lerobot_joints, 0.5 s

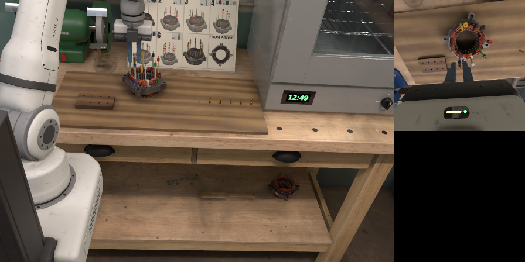R joints 18 27 104 0 49 -19, 555 -164 159, -1 0 -100, 2 -100 0, 15. Torso joints 569. Base. Camera -548 -306 767, 77 -6 -63, -1 -100 7
{"j1.pos": 18.4, "j2.pos": 27.5, "j3.pos": 103.6, "j4.pos": -0.1, "j5.pos": 49.2, "j6.pos": -19.3, "grip.pos": 14, "t1.pos": 569.4, "forward.pos": 0.0, "left.pos": 0.0, "turn_left.pos": 0.0}

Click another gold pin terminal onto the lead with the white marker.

{"j1.pos": 23.0, "j2.pos": 26.0, "j3.pos": 98.6, "j4.pos": -0.1, "j5.pos": 55.7, "j6.pos": -23.9, "grip.pos": 14, "t1.pos": 569.4, "forward.pos": 0.0, "left.pos": 0.0, "turn_left.pos": 0.0}
